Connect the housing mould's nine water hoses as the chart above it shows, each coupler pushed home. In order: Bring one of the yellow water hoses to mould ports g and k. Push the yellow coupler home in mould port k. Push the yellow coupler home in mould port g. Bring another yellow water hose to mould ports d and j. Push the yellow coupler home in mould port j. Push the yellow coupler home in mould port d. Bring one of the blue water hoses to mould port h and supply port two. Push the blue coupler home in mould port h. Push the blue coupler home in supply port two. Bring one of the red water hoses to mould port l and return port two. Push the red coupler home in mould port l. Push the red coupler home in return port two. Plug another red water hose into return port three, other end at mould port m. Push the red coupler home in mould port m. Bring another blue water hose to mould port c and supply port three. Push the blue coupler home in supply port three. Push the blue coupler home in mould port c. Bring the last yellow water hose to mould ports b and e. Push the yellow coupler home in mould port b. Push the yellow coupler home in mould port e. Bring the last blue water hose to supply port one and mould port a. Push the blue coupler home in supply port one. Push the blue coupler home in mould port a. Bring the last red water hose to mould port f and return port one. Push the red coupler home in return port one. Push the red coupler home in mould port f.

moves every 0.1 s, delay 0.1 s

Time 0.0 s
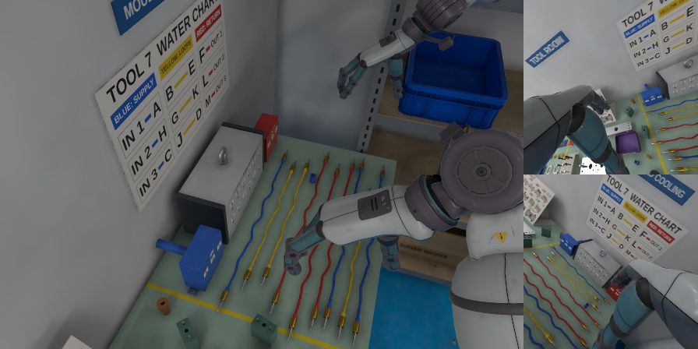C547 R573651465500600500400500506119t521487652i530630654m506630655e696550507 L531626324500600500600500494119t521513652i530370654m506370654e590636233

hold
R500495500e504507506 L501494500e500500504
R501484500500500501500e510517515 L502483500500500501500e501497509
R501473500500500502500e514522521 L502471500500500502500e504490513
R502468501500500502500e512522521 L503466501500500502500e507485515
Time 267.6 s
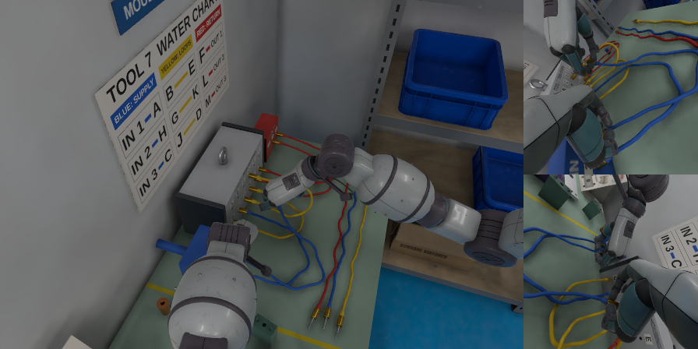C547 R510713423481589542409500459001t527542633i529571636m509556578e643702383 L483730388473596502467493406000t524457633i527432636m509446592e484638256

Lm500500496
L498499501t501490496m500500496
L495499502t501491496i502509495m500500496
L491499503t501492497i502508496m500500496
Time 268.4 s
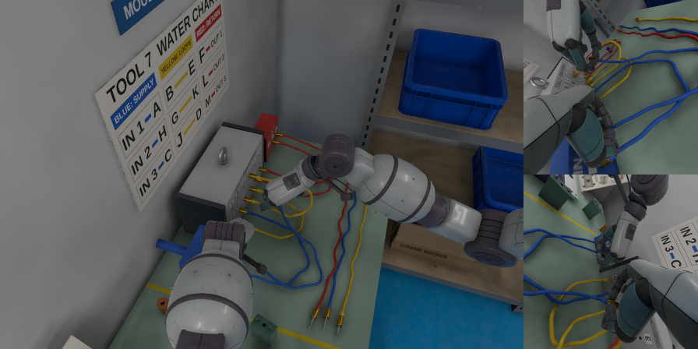C547 R511713423481589542409500459001t527542633i529571636m509556578e643702383 L480730389473596502467493406000t527457633i528432636m509446581e484638258

L482500506e499495507
L482500505
hold
L486500503
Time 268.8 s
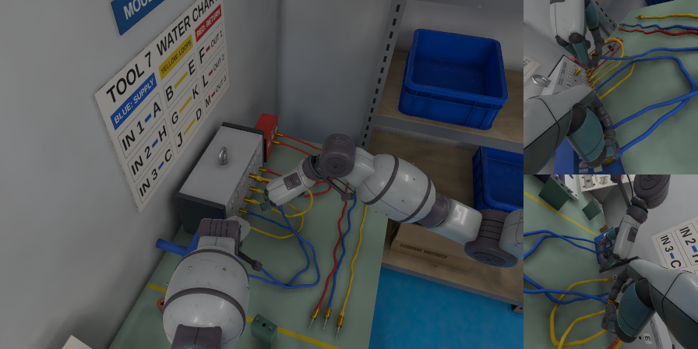C547 R511713422481589542409500459001t527542633i529571636m509556578e643702383 L478729391473596502467493406000t527457633i527433636m509445579e484637260

hold
hold
hold
Re503497505
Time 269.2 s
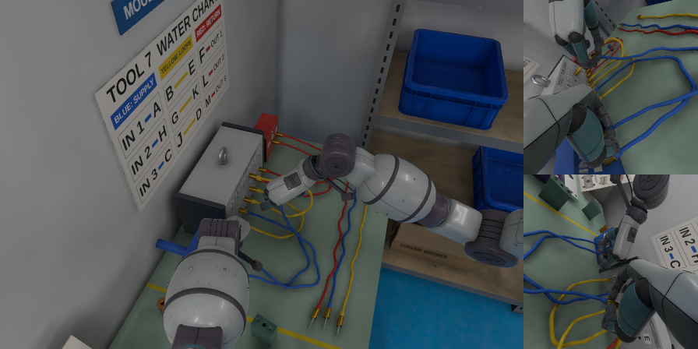C547 R511713422481589542409500459001t527542633i529571636m509556578e643702383 L478729391473596502467493406000t527457633i527433636m509445579e484637260

Re510490521
Re516483535
Re518478540
Re516476539
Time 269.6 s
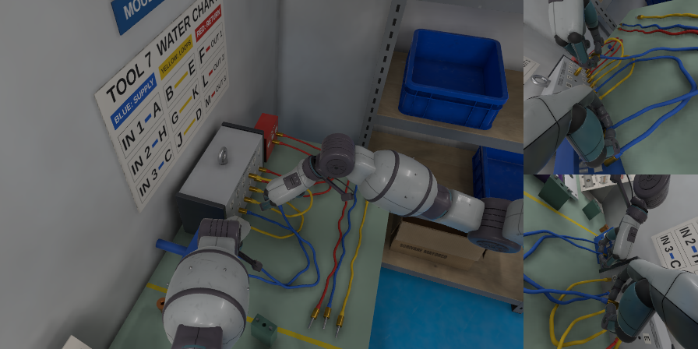C547 R511713422481589542409500459001t527542633i529571636m509556578e647698391 L478729391473596502467493406000t527457633i527433636m509445579e484637260

Re514474538
Re513473537
Re511471536
Re509470534
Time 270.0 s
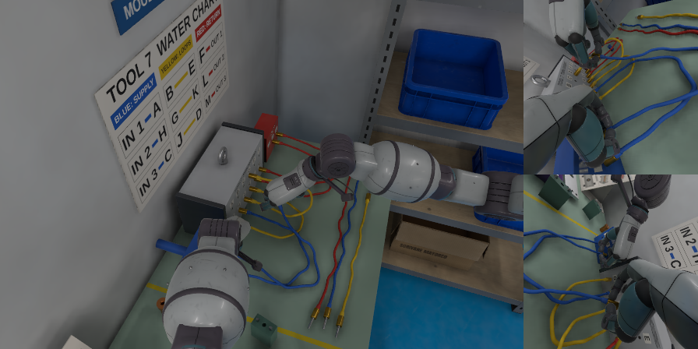C547 R511713422481589542409500460001t527542633i529571636m509556578e652688406 L478729391473596502467493406000t527457633i527433636m509445579e484637260

Re507469532
Re505469530
Re503468528
Re502468527
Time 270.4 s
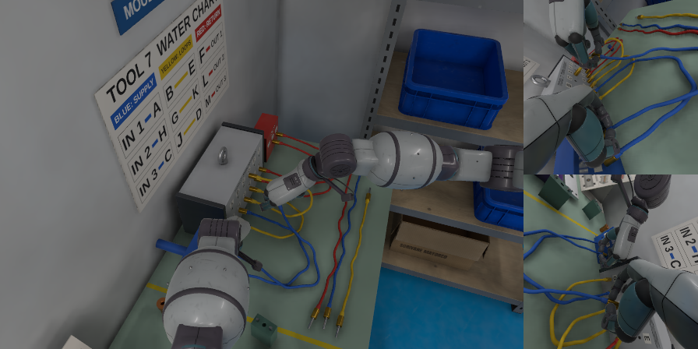C547 R511713422481589542409500460001t527542633i529571635m509556578e655676419 L478729391473596502467493406000t527457633i527433636m509445579e484637260

Re500468525
Re499468523
Re498468521
Re497468520
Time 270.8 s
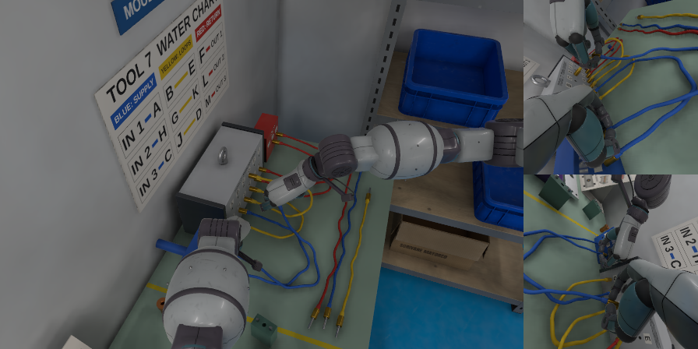C547 R511713422481589542409500459001t527542633i529571635m509556578e655663429 L478729391473596502467493406000t527457633i527433636m509445579e484637260

Re496473516
hold
hold
hold
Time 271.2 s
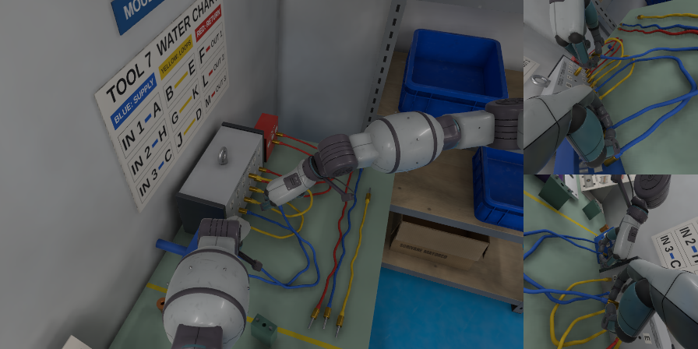C547 R511713422481589542409500459001t527542633i529571635m509556578e654653435 L478729391473596502467493406000t527457633i527433636m509445579e484636260

hold
L490500501
L494500500
L499500498
L503500497t499489495m500499499
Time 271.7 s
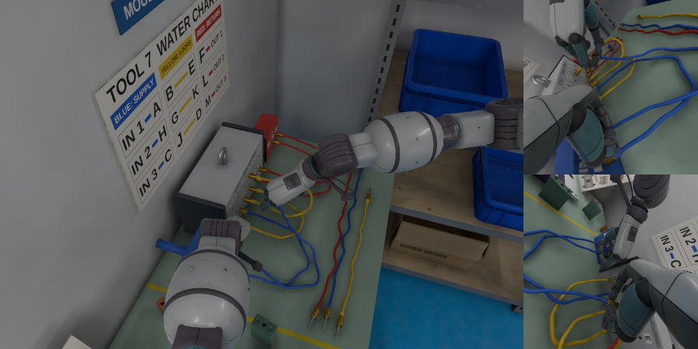C547 R511713423481589542409500459001t527542633i529571635m509556578e654653435 L478729391473596502468493406000t527457633i527433636m509445579e484637260

L503500497t499494497i501504496m500500503
Lt499502499i500494498m500501508
Lt499508500i499488499m500501509
Lt499509501i498487500m500500508
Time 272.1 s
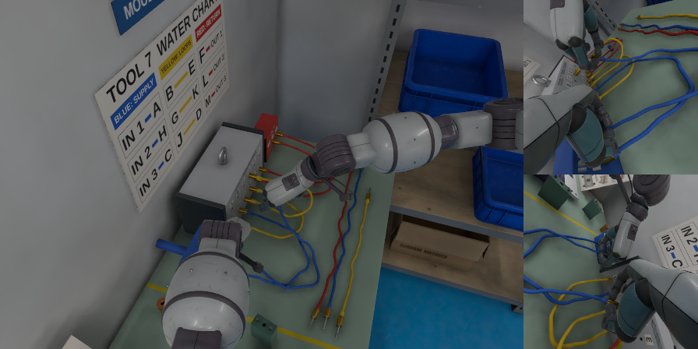C547 R510714423481589541409500459001t527542633i529571635m509556578e654653435 L479730390473596502468493406000t524457633i527429635m509446584e484637258

Lt500509501m500500507
Li499497500
Lt500505500
hold
